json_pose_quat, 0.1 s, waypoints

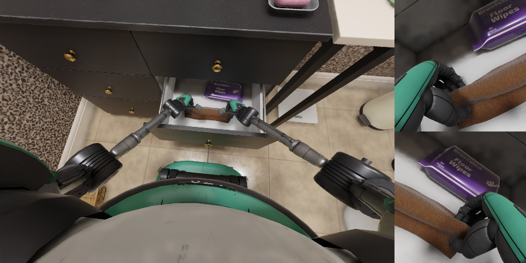R 484 -106 408, -8 19 -98, 100 0 -8, 33, tips 15 24 124, 21 70 125, 3 74 125, -12 71 122, -27 73 109. L 493 95 408, -7 -18 -98, -100 -1 7, 31, tips 15 -24 124, 21 -70 125, 4 -70 125, -13 -71 122, -27 -72 109. Base. Head 6 60. Camera 165 7 1157, 27 5 -96, 10 -99 -3
{"right": {"position": [0.484, -0.106, 0.408], "rotation": [0.096, -0.707, -0.700, -0.039], "gripper": 0.033, "thumb": [0.015, 0.024, 0.124], "index": [0.021, 0.070, 0.125], "middle": [0.003, 0.074, 0.125], "ring": [-0.012, 0.071, 0.122], "little": [-0.027, 0.073, 0.109]}, "left": {"position": [0.493, 0.095, 0.408], "rotation": [0.090, 0.708, -0.699, 0.040], "gripper": 0.031, "thumb": [0.015, -0.024, 0.124], "index": [0.021, -0.070, 0.125], "middle": [0.004, -0.070, 0.125], "ring": [-0.013, -0.071, 0.122], "little": [-0.027, -0.072, 0.109]}, "base": [0.000, 0.000, 0.000], "head": [0.104, 1.047]}

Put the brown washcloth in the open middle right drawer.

{"right": {"position": [0.485, -0.105, 0.408], "rotation": [0.100, -0.707, -0.699, -0.035], "gripper": 0.039, "thumb": [0.015, 0.021, 0.124], "index": [0.021, 0.072, 0.125], "middle": [0.004, 0.077, 0.125], "ring": [-0.012, 0.073, 0.122], "little": [-0.027, 0.075, 0.109]}, "left": {"position": [0.494, 0.095, 0.408], "rotation": [0.094, 0.710, -0.697, 0.037], "gripper": 0.037, "thumb": [0.015, -0.021, 0.125], "index": [0.021, -0.072, 0.125], "middle": [0.004, -0.072, 0.125], "ring": [-0.013, -0.073, 0.122], "little": [-0.027, -0.075, 0.109]}, "head": [0.105, 1.044]}
